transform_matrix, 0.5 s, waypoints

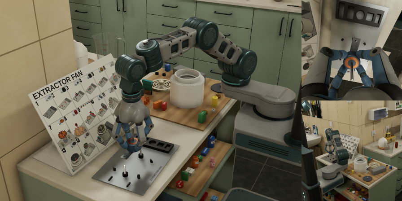R 401 456 102, 0 0 -100, -87 50 0, 41, tips 0 -29 157, 30 0 157, 0 31 157, -31 0 157. Base. Camera -175 1286 797, 46 -75 -47, -86 -51 -1
matrix: -0.500 -0.866 0.002 0.401 -0.866 0.500 -0.002 0.456 0.001 -0.003 -1.000 0.102; gripper: 0.041; thumb: 0.000 -0.029 0.157; index: 0.030 0.000 0.157; middle: 0.000 0.031 0.157; ring: -0.031 0.000 0.157
base: 0.000 0.000 0.000

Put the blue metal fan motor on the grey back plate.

matrix: -0.471 -0.882 0.001 0.401 -0.882 0.471 -0.003 0.466 0.002 -0.003 -1.000 0.090; gripper: 0.026; thumb: 0.000 -0.014 0.151; index: 0.006 0.000 0.146; middle: -0.002 0.007 0.146; ring: -0.007 0.000 0.146
